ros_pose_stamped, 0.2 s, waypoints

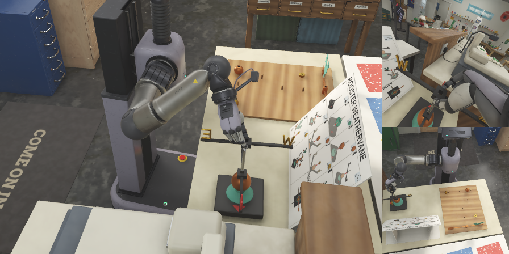R 423 -471 1039, 43 3 -90, 11 -99 2, 12, tips 14 21 104, 14 54 105, 6 38 53, -8 36 47. Base. Camera 486 -1252 1799, -19 71 -67, 97 25 -1
pose: {position: {x: 0.4227, y: -0.4705, z: 1.0392}, orientation: {x: -0.973, y: -0.057, z: -0.223, w: 0.001}}
gripper: {position: 0.0122}
thumb: {thumb_x: 0.0135, thumb_y: 0.0209, thumb_z: 0.1043}
index: {index_x: 0.0139, index_y: 0.0538, index_z: 0.1051}
middle: {middle_x: 0.0057, middle_y: 0.0376, middle_z: 0.0527}
ring: {ring_x: -0.0083, ring_y: 0.0362, ring_z: 0.0472}
base: {forward: 0.0000, left: 0.0000, turn_left: 0.000}

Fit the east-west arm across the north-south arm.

pose: {position: {x: 0.4222, y: -0.4686, z: 1.0312}, orientation: {x: -0.973, y: -0.057, z: -0.223, w: -0.017}}
gripper: {position: 0.0000}
thumb: {thumb_x: 0.0157, thumb_y: 0.0389, thumb_z: 0.0993}
index: {index_x: 0.0158, index_y: 0.0378, index_z: 0.0993}
middle: {middle_x: 0.0057, middle_y: 0.0376, middle_z: 0.0526}
ring: {ring_x: -0.0083, ring_y: 0.0353, ring_z: 0.0471}
base: {forward: 0.0008, left: 0.0005, turn_left: 0.001}
